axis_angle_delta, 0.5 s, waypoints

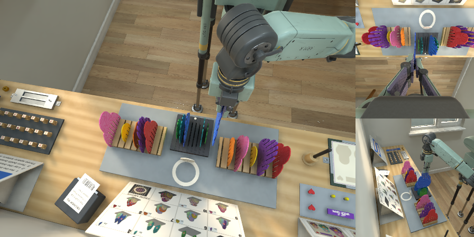R 625 -19 1154, 1 0 -100, 1 -100 0, 2. Camera 870 -55 1650, -36 -14 -92, -22 97 -6

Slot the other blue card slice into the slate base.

position: -1.7 -5.7 -1.7; rotation: -0.85 0.53 0.04 0.2; gripper: 0.0
